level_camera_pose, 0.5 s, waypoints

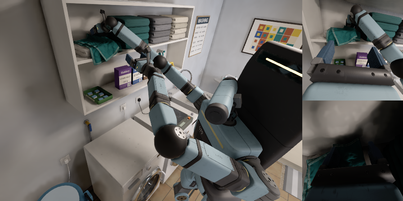R -358 230 1186, -68 44 58, 66 4 75, 77. L -66 281 859, -63 -26 73, 74 5 67, 90. Camera 1203, 4 55 84, 100 -8 0
R410558547432544558566504575077 L484570465437474573574505567090

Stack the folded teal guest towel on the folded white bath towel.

R409557527427548548553497584077 L483570465
